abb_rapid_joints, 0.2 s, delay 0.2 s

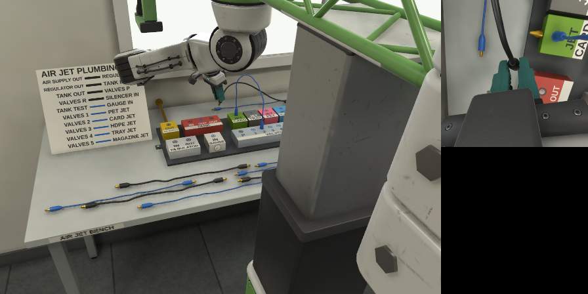R joints -48 69 98 98 -74 -69 20, 788 -113 106, 10 -29 -95, -95 -32 0, 15. Torso joints 487. Base. Camera -425 304 755, 77 -27 -57, -32 -95 2
MoveAbsJ [-47.5,69.1,97.6,97.9,-74.0,-69.0,20.3], vmax, fine, tool0;
g_MoveTo 15.0;
Set_torso [487.1];
Set_base [0.0,0.0,0.0];

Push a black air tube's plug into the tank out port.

MoveAbsJ [-75.7,61.0,107.2,112.2,-72.4,-52.2,25.6], vmax, fine, tool0;
g_MoveTo 0.4;
Set_base [0.2,-0.2,0.0];
